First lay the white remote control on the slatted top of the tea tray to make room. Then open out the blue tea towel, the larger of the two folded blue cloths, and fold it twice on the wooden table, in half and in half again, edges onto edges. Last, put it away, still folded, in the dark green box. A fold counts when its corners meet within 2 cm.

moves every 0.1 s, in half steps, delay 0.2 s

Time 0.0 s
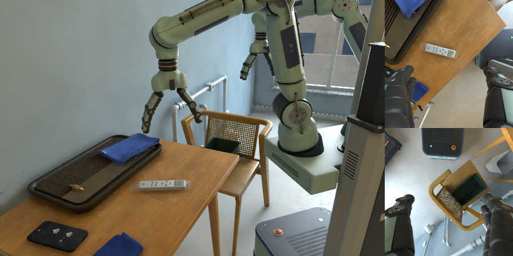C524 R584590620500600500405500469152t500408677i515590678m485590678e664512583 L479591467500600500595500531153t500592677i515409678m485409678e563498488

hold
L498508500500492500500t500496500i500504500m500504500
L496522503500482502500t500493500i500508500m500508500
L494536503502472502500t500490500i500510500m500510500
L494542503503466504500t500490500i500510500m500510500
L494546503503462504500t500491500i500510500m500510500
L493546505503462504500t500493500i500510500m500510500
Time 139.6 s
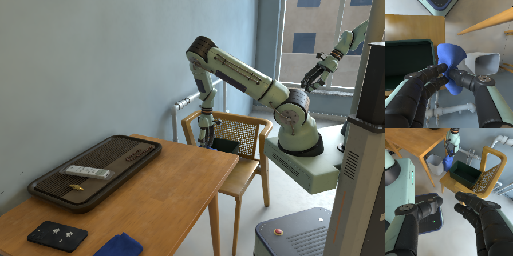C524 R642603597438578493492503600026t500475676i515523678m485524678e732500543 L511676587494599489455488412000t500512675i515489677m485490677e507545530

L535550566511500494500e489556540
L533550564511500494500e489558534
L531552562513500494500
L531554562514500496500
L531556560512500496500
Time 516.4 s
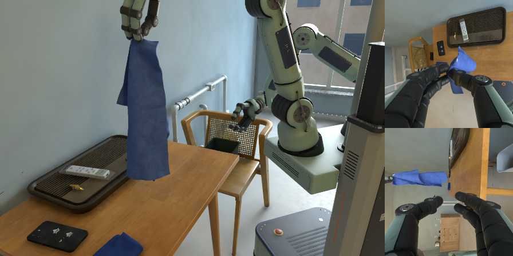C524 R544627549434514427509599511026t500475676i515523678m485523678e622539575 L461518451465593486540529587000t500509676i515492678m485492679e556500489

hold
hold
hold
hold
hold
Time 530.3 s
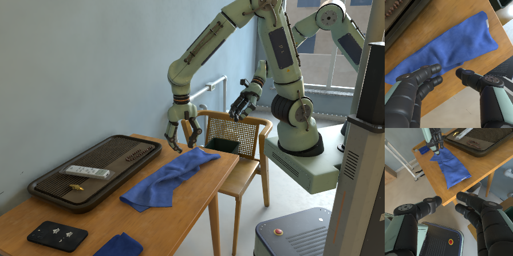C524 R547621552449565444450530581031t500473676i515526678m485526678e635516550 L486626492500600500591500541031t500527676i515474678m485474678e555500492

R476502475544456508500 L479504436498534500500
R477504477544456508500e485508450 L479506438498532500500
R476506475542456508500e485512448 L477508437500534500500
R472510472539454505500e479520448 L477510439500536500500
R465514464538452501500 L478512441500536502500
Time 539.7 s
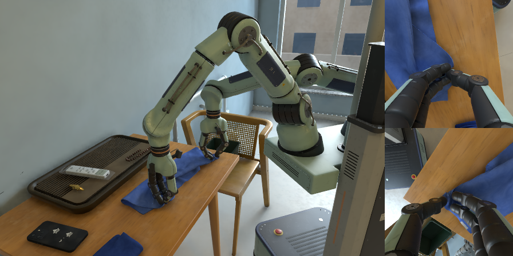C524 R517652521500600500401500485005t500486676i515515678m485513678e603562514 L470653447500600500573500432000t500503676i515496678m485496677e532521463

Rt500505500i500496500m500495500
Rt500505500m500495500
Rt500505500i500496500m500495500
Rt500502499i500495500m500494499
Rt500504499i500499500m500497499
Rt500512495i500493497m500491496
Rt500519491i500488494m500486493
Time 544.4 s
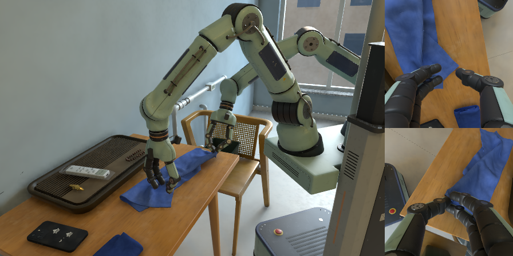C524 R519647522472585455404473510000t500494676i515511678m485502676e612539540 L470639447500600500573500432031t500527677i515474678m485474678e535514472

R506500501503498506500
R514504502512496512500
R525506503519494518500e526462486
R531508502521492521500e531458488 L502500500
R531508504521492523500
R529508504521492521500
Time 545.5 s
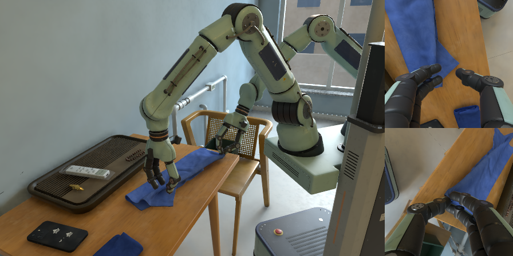C524 R529650524455584471413451494000t500494676i515511678m485502676e622527543 L470639447500600500573500432031t500527677i515474678m485474678e535514472

hold
hold
Rt500515492i500488495m500493496
Rt500501497i500498498m500505499
Rt500486500i500510500m500517501
Rt500483500i500514500m500515501
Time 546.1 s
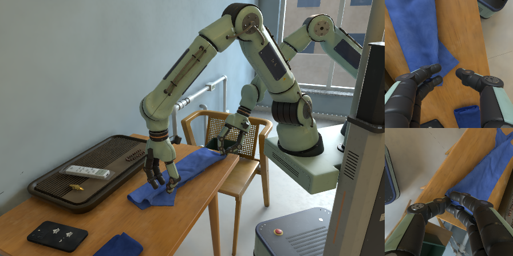C524 R530651524455584471413452494000t500494676i515511678m485503676e622528545 L470639447500600500573500432031t500527677i515474678m485474678e535514472

Rt500479502i500515501m500519503
Rt500488501i500508500
Rt500491502m500508501
Rt500492502m500503500
Rt500492502
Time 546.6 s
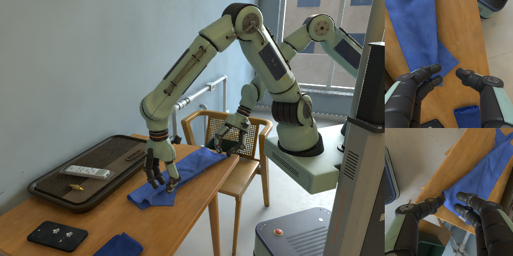C524 R530651524455584471413452494026t500477675i515526678m485525678e622527545 L470639447500600500573500432031t500527677i515474678m485474678e535514472

Rt500491503i500500501
Rt500490503
hold
Rt500490503
R504502501t500489503
R508484503t500488503
R513468504502500498500
R504464501509498489500t500495501
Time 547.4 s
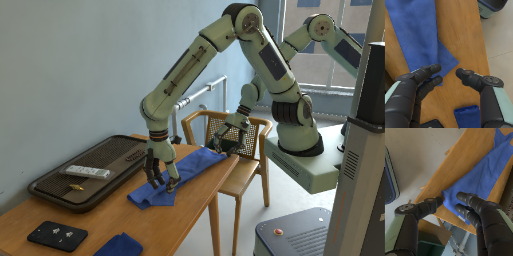C524 R530650524455584471413452494030t500473676i515526678m485526678e623526544 L470639447500600500573500432031t500527677i515474678m485474678e535514472

R494472497515496480500t500505499e495502408
R485482492519494473500t500507498e482522400
R481486495520494471500t500507499
R481488493522494471500t500504499
R481488491522496473500
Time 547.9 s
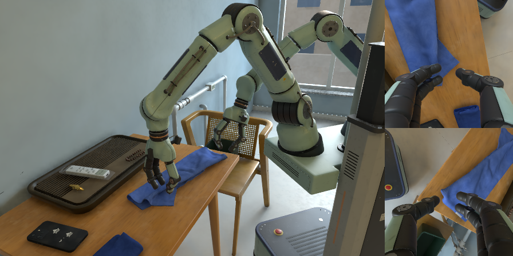C524 R530644524466591477408463488034t500469678i515526678m485526678e623526529 L470639447500600500573500432031t500527677i515474678m485474678e535514472

R479490491522496473500
R479490493520494473500
R483492492519496475500
R489492493514498482500
R495496495509498491500
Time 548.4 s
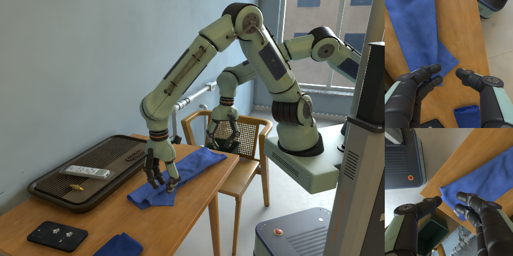C524 R526641523491599494403490479031t500473677i515526678m485526678e614541514 L470639447500600500573500432031t500527677i515474678m485474678e535514472

hold
hold
hold
R500500500 L503506504509502509500
L503512506519506518500e510496497
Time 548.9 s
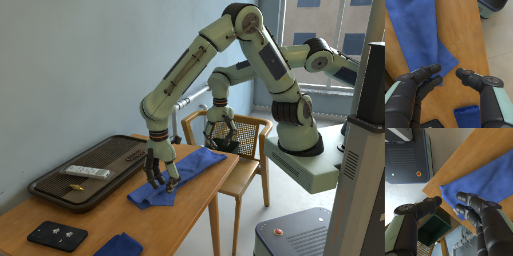C524 R524640522500600501403500478031t500473677i515526678m485526678e610548512 L470639447500600500573500432031t500527677i515474678m485474678e535514472

L507516505523508523500e511496494
L505516507524508525500e510498486
L505518505524506525500e507504479
L503522504521506523500e501510476
L503530504514504514500e491514479
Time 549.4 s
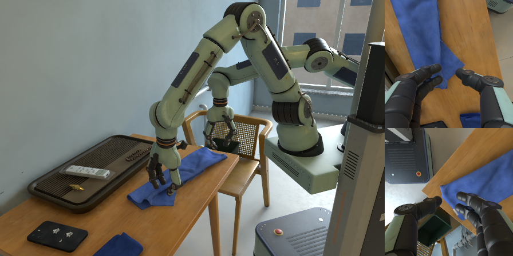C524 R524640522500600501403500478031t500473677i515526678m485526678e610548512 L471642449487598515569520430031t500527677i515474678m485474678e537514471

L500534502e484516486
L500524502e487510494
hold
hold
hold
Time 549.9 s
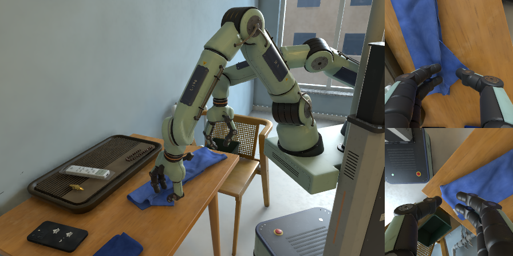C524 R524640522500600501403500478031t500473677i515526678m485526678e610548512 L471649450477594525564534431031t500527677i515474678m485474678e535517466

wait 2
L502502500
L500508500
L500512502
L500512502
L500510500e492506503
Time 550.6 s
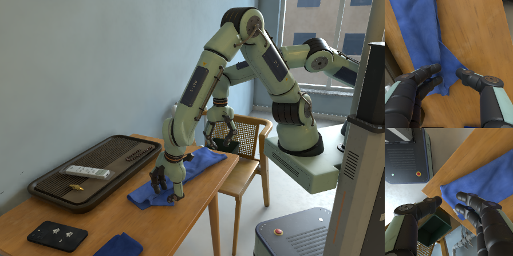C524 R524640522500600501403500478031t500473677i515526678m485526678e610548512 L471650450477594525564534431031t500527677i515474678m485474678e535517466

L500498500e500500500
Lt500503501
Lt500503501
hold
hold
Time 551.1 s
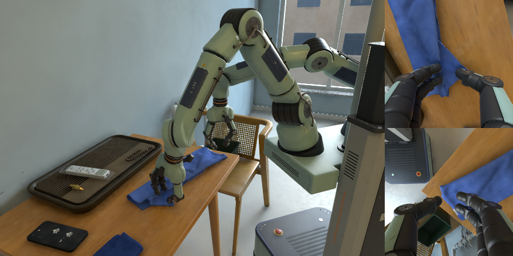C524 R524640522500600501403500478031t500473677i515526678m485526678e610548512 L471650450477594525564534431030t500526676i515474678m485474678e534517466

hold
L504500497t500502500
L511502490
L516504486
L518504483t500503501
L518506483
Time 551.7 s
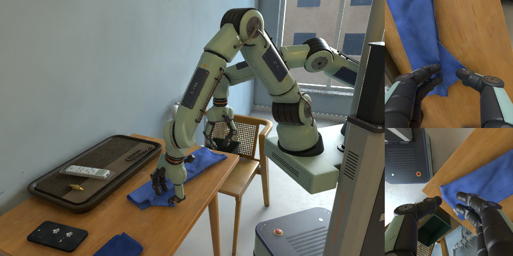C524 R524640522500600501403500478031t500473677i515526678m485526678e610548512 L472651449477594525564534431030t500527676i515474678m485474678e535517465

L520506481
L516506484t500505502
L511506490
Lt500507502
hold
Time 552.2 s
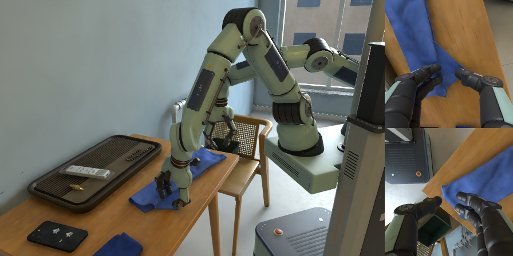C524 R524640522500600501403500478031t500473677i515526678m485526678e610548512 L476651445477594525564534431028t500524675i515474678m485474678e536517464

Lt500509503
Lt500510503
L498506502493500493500
L497508505484500484500t500511503
L495510509477500479500
L495510507477498479500t500511503
L496508503484498486500t500511503
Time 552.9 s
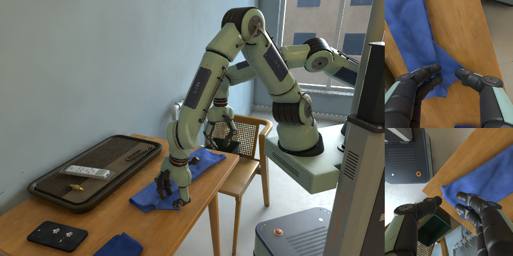C524 R524640522500600501403500477031t500473677i515526678m485526678e610548512 L476651445482596520565527429029t500525676i515474678m485474678e535517466

hold
hold
Li500500501
Lt500507502
Lt500499500i500501500m500502500
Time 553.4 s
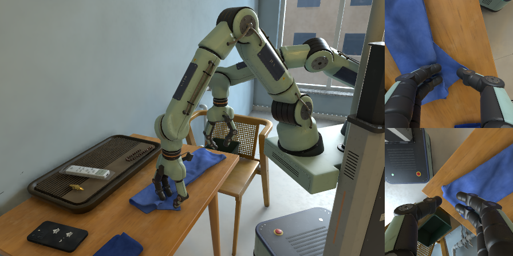C524 R524640522500600501403500478031t500473677i515526678m485526678e610548512 L476652446491599509568512428033t500529677i515474678m485474678e532517471

L502504500t500494500i500505500m500504500
Lt500494499
Lt500494499i500505500m500505500
Lt500494500i500505500m500505500
Li500505500m500505500
Lt500496500i500505500m500505500
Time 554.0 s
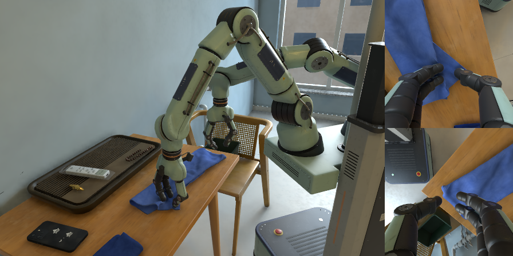C524 R524640522500600501403500477031t500473677i515526678m485526678e610548512 L476652445491599509568512428022t500523676i515480678m485477678e532517471

L500504500t500495500i500505500m500505500
Lt500495500i500505500m500505500
Lt500495500i500505500m500506500
Lt500495500i500505500m500506500
Lt500495500i500505500m500506500
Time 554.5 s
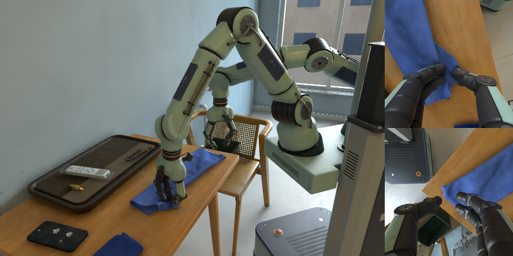C524 R524640522500600501403500478031t500473677i515526678m485526678e610548512 L476652446491599509568513428009t500515677i515487678m485482678e532517471

Lt500495500i500505500m500503500
L502504500t500495500i500505500m500501499
Lt500495500i500505500
Lt500498499i500502499m500504499
Lt500491495i500508496m500511497
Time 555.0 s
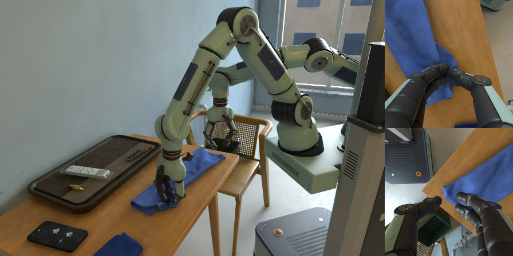C524 R524640522500600501403500478031t500473677i515526678m485526678e610548512 L476652446491599509568513428000t500508677i515494679m485485678e532517471

Lt500484491i500513493m500516494
Lt500482490i500515493m500516494
hold
Lt500485492
hold
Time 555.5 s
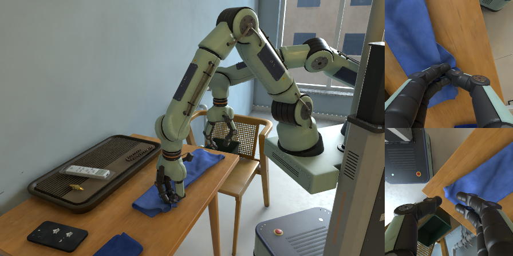C524 R524640522500600501403500478031t500473677i515526678m485526678e610548512 L476652445491599509568513428000t500503675i515495678m485496675e532517471

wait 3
Le503502490
hold
Le506502487
L502490500
L503474495
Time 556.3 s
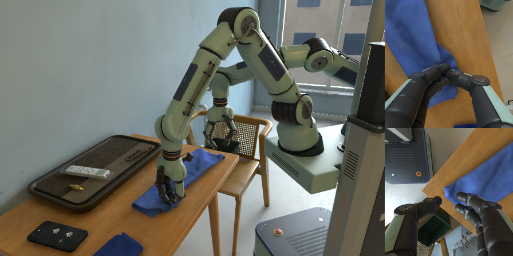C524 R524640522500600501403500478031t500473677i515526678m485526678e610548512 L476652446491599509568512428000t500503675i515495678m485496675e533517470

L503460492500500498500
L505456489497498496500
L502452488495494493500
L502444488491492491500
L502446486490490489500
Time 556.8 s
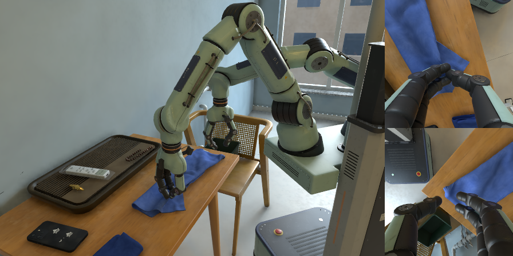C524 R524640522500600501403500478031t500473677i515526678m485526678e610548512 L477644444493599507569510428000t500503675i515495678m485496675e536514472

L502452488490492489500t500488494i500511495m500506498
L503472492493494493500
L499488496t500490494i500510495m500505498
Lt500496497i500505497m500499500
Lt500500499i500501499m500496501
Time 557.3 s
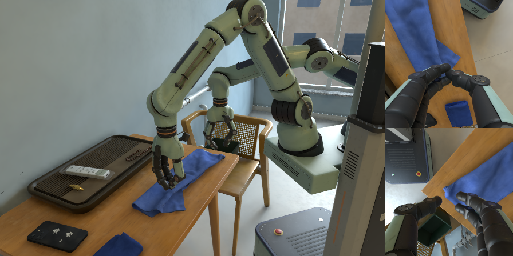C524 R524640522500600501403500478031t500473677i515526678m485526678e610548512 L477633441500600500574500433000t500504675i515495678m485495675e539511477

Lt500502500i500499500m500494502
L500500502500496500500t500503501i500499500m500494502
L502502502500486500500t500510501i500492500m500490502
L503506504500474498500t500518502i500485501m500485502
L505508505500458500500t500520501i500481501m500485501
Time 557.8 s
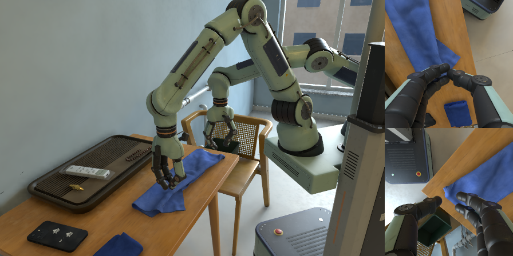C524 R524640522500600501403500478031t500473677i515526678m485526678e610548512 L477633441500600500576500435000t500507675i515494677m485490677e539511477

L505508505500448500500
L505508505500442500500
L503510508500440500500t500502500
L505512505500440500500e499500496
L505510505500440500500t500499500i500501500e499500494
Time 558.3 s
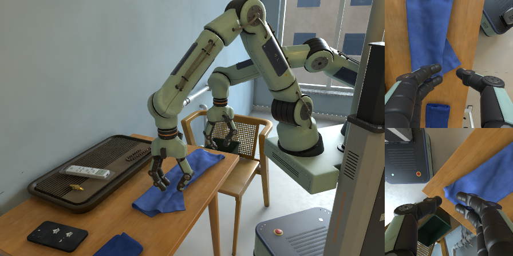C524 R524640522500600501403500478031t500473677i515526678m485526678e610548512 L478635442500600500596500471032t500528676i515474678m485474678e538511477

L507510505500438500500i500501500e499500496
L505510507500440500500e500502500
L505510505500440500500
L505510505500440500500
L505510507500440500500
